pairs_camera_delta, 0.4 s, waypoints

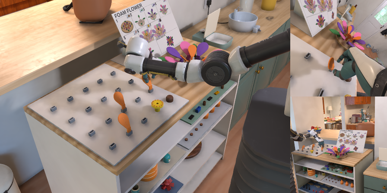R 22 -81 1277, -2 79 62, 64 -47 61, 16, tips 15 25 124, 15 68 126, 7 44 74, -10 40 66, -21 39 60. Base. Camera 774, -2 -81 -59

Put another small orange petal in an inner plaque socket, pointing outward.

position x=+2 y=+31 z=+24 rotation rx=-0.1 ry=+0.0 rz=+0.4 grip=-1 thumb thumb_x=+0 thumb_y=+0 thumb_z=+0 index index_x=+0 index_y=+0 index_z=-1 middle middle_x=-1 middle_y=+0 middle_z=-1 ring ring_x=+0 ring_y=+0 ring_z=-1 little little_x=+1 little_y=+0 little_z=-1 | base forward=+0 left=+0 turn_left=+0.0
